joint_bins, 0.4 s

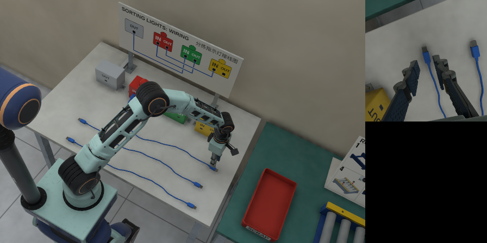R joints 21 48 -25 86 18 48 45, 474 -376 78, -1 -10 -99, -100 9 0, 30. Torso joints 378. Base. Camera -347 -420 1468, 55 16 -82, 45 -88 13

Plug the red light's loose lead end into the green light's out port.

130 141 133 131 133 112 126 55 128 128 128 128
